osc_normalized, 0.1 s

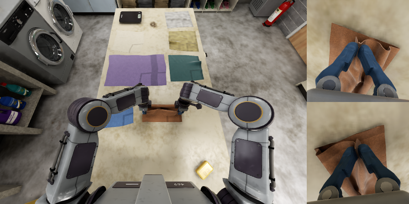R 393 -168 855, -26 0 -96, -96 1 26, 2. L 395 57 855, -27 0 -96, 96 0 -27, 1. Base. Head 0 69. Camera 216 0 1480, 36 0 -93, 0 -100 0

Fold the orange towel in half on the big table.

[-0.005, -0.001, -0.003, 0.007, 0.029, -0.003, 1.00, -0.009, -0.001, -0.004, 0.000, 0.032, 0.001, 1.00, 0.000, 0.000, 0.000, 0.000, 0.000]
